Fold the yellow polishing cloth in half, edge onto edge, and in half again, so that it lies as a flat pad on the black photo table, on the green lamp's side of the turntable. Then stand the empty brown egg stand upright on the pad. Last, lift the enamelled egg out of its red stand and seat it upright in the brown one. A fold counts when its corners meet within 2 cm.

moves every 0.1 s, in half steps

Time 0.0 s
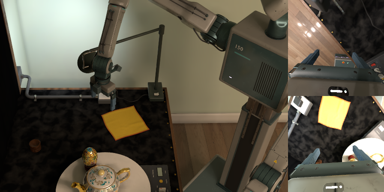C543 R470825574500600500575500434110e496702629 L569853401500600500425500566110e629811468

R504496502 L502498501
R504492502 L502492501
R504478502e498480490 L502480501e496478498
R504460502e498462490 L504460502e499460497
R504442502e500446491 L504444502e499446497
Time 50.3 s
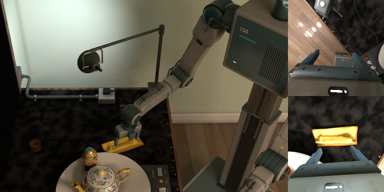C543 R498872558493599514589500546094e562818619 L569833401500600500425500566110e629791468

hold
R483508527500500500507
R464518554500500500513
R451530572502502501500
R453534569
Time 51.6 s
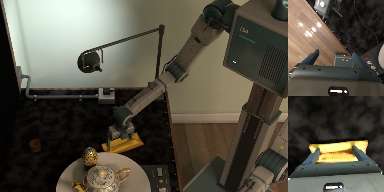C543 R490887569494599513589499546107e557815624 L569833401500600500425500566110e629791468

R519494469488500497500
R520492467487500494500
R519490464485500493500
R519492464485500493500
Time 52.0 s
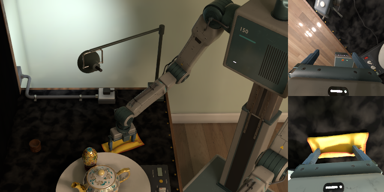C543 R493886563497600506589500546107e558816623 L569833401500600500425500566110e629791468

R520496465485500493500
R520498465488500492500
R520500467490500493500
R518496471491500496500
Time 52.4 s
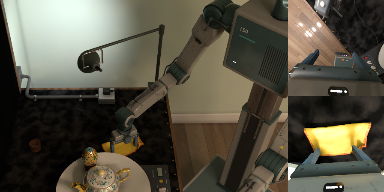C543 R496886557501600498589500546107e558816621 L569833401500600500425500566110e629791468

R512474484
R504446495502500501500
R499426506505500503500
R498426508507500503500
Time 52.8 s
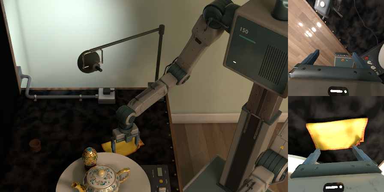C543 R497881555502600497589500546107e558816622 L569833401500600500425500566110e629791468

R499448506
R500472504
hold
hold
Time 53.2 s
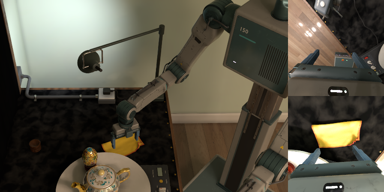C543 R497873556500600500589500546107e557816624 L569833401500600500425500566110e629791468

hold
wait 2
R503498499
R501498498
hold
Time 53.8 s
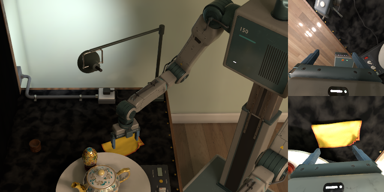C543 R496873555500600500589500546107e557816623 L569833401500600500425500566110e629791468

hold
hold
R496520514
R491542524
R488558530502498501500
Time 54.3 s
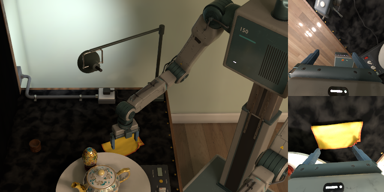C543 R496876557500600500589500546107e557815624 L569833401500600500425500566110e629791468

R492558523
R501550512
R511538501499500502500
R524522491
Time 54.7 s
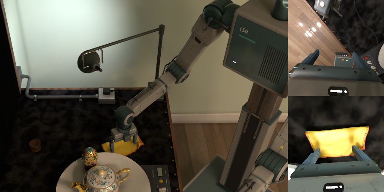C543 R495886560500600500589500546107e558816623 L569833401500600500425500566110e629791468

R530508487
R536502484
R535500485
R535500485
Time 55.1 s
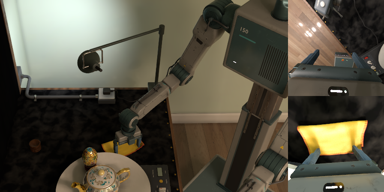C543 R499887557500600500589500546107e563818622 L569833401500600500425500566110e629791468

R533498486
R523478493
R509458500
R488450516
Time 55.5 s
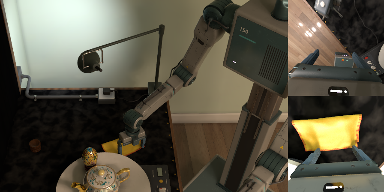C543 R504885556499600500589500546107e566818622 L569833401500600500425500566110e629791468

R470454532
R456462543
R453468544
R468478531
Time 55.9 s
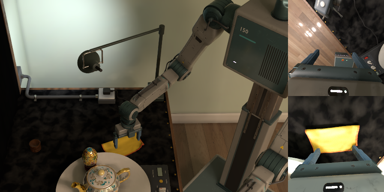C543 R498878562499600500589500546107e559815629 L569833401500600500425500566110e629791468

R485488517
hold
hold
hold
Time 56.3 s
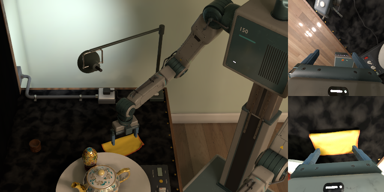C543 R496877564500600500589500546107e556814631 L569833401500600500425500566110e629791468

R499518502
R496540505
R495552506
R496550505
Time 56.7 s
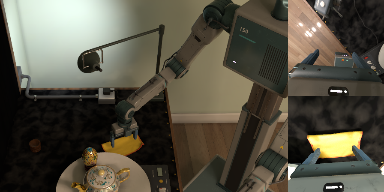C543 R495882564500600500589500546107e557814629 L569833401500600500425500566110e629791468

R499540502
R500532500
R502518501
R501506503
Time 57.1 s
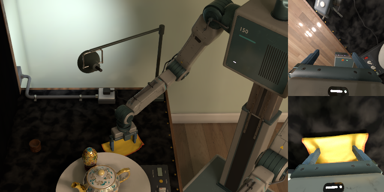C543 R494889565500600500589500546107e558815627 L569833401500600500425500566110e629791468

R498500508
R494500513
R492500518
R491500520
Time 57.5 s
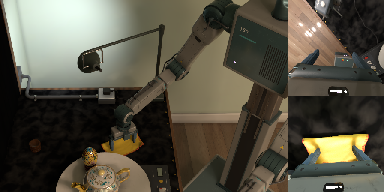C543 R494889565500600500589500546107e557814628 L569833401500600500425500566110e629791468

R493500521
R493500519
R496500514500500500500
hold
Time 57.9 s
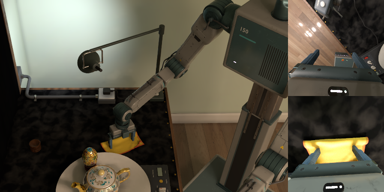C543 R492889568500600500589500546107e556813630 L569833401500600500425500566110e629791468

hold
hold
R503480503
R504458500
R513440486
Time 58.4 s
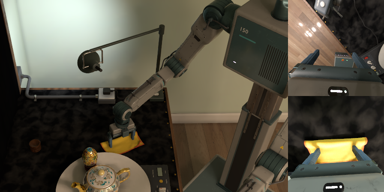C543 R492887569500600500589500546107e555813632 L569833401500600500425500566110e629791468

R523438473
R531440461
R533444458
R523460469
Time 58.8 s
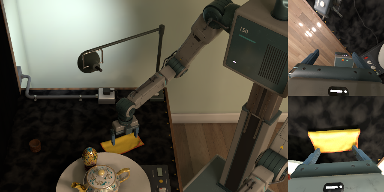C543 R496876563500600500589500546107e557814631 L569833401500600500425500566110e629791468

R514480484
hold
hold
hold
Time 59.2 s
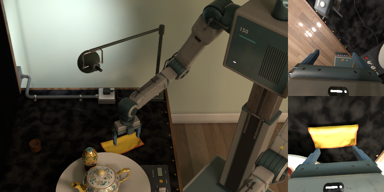C543 R498874561500600500589500546107e558814630 L569833401500600500425500566110e629791468

R507520503
R514542504
R521554503
R521550503
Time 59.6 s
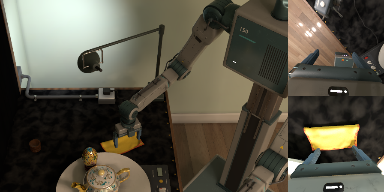C543 R499880562500600500589500546107e560815629 L569833401500600500425500566110e629791468

R521540498
R516532499
R512526497500502500500
R508522497
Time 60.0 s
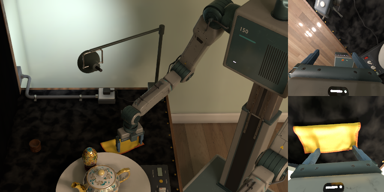C543 R502886561500600500589500546107e563817627 L569833401500600500425500566110e629791468

R505514498
R503506499
hold
R502494501
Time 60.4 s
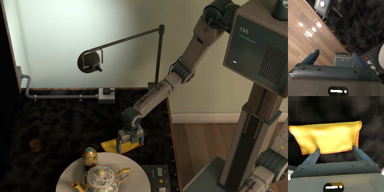C543 R503888561500600500589500545107e564817626 L569833401500600500425500566110e629791468

R499472502
R494450508
R477448527
R458462549
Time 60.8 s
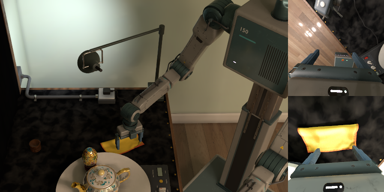C543 R501882562500600500589500545107e562816629 L569833401500600500425500566110e629791468

R444482564
R440498567
R455514550
R474528532
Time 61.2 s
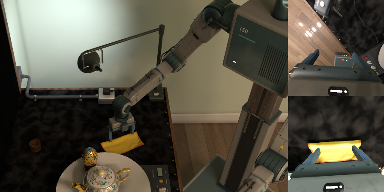C543 R491882573500600500589500545107e553810637 L569833401500600500425500566110e629791468

R490534513
R499534506
R502524501
R502506501
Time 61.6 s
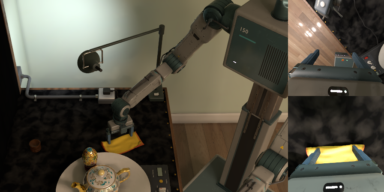C543 R490888575500600500589500545107e553811636 L569833401500600500425500566110e629791468

R501476498
R503450493
R509440471
R516444446
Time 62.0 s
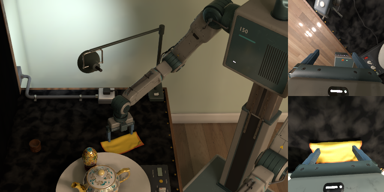C543 R490881572500600500589500545107e553810637 L569833401500600500425500566110e629791468

R522452424
R522460420
R517472444
hold
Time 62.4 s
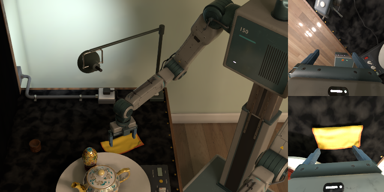C543 R493875560500600500589500545107e555814627 L569833400500600500425500566110e629791468

R504494495
hold
hold
R500526496500498500500
